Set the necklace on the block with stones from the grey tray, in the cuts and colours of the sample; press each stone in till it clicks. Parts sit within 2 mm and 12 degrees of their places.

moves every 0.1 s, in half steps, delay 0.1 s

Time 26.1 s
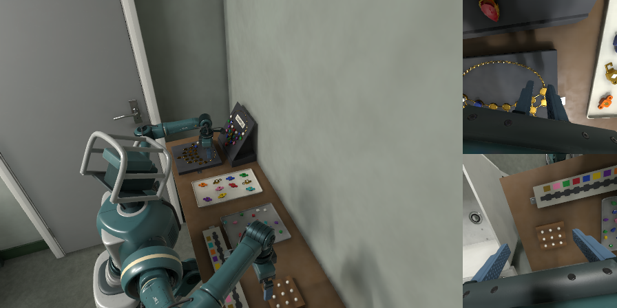C539 R511723380500600500468501595110e463675324 L459768581500600500497500400023e386718566

L562500409500526500500e558492503
L564498410500526500500e564494501
L562502409499528501500e571494497
L561502410500528500500e574496494
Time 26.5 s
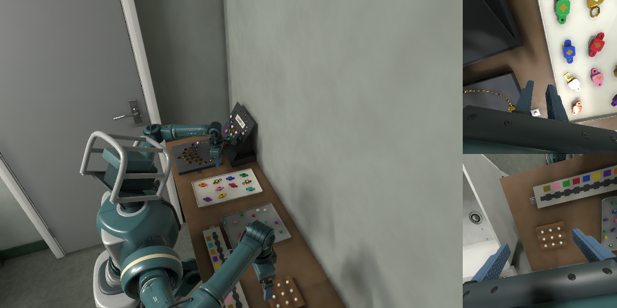C539 R511723380500600500468501595110e463675324 L474768559500600500475500403023e402717566

L561500410499526499500
L562498409499526499500
L562500409500526500500
L562500409500528500500
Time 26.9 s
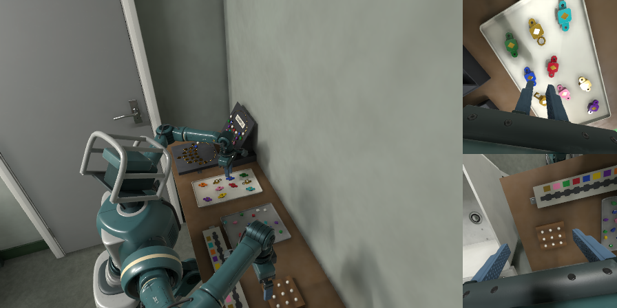C539 R511723380500600500468501595110e463675324 L487768540500600500457500410023e418717563

L561500410500528500500
L561500410500526500500
L562500409499526499500e584492455
L564502407499528499500
